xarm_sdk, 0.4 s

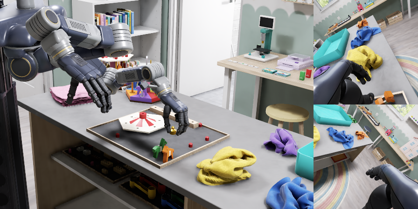R 298 -471 386, 1 0 -100, 94 -34 1, 96, tips 15 -12 123, 21 106 124, 4 106 125, -13 107 122, -28 104 102. L 541 -56 130, -2 -17 -99, -86 50 -7, 27, tips 15 -26 125, 24 -68 126, 6 -68 125, -10 -41 66, -22 -40 59. Base. Camera 502 -1612 816, -2 94 -35, 100 3 2
right.set_servo_cartesian([297.5, -470.6, 385.8, 179.2, -0.2, 70.0])
right.set_gripper_position(850)
right.move_thumb(15.0, -12.1, 123.1)
right.move_index(21.1, 105.7, 124.2)
right.move_middle(4.0, 106.3, 125.3)
right.move_ring(-12.5, 106.7, 121.6)
right.move_little(-28.1, 104.4, 102.2)
left.set_servo_cartesian([540.6, -55.8, 130.1, -175.9, -8.9, -121.0])
left.set_gripper_position(240)
left.move_thumb(15.0, -25.7, 124.5)
left.move_index(24.1, -67.5, 125.6)
left.move_middle(6.5, -68.0, 125.4)
left.move_ring(-9.9, -40.8, 66.2)
left.move_little(-21.7, -39.6, 59.1)
base.move(0.0, 0.0, 0.0)

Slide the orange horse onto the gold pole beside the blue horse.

right.set_servo_cartesian([297.5, -470.8, 385.4, 179.1, -0.1, 70.0])
right.move_thumb(14.9, -12.0, 123.1)
left.set_servo_cartesian([530.2, -48.8, 101.7, -179.6, -9.7, -121.1])
left.set_gripper_position(241)
left.move_thumb(15.2, -26.1, 124.5)
left.move_middle(6.5, -68.1, 125.4)
left.move_ring(-9.9, -40.8, 66.4)
left.move_little(-21.5, -39.6, 58.4)
base.move(0.0, -0.1, 0.0)
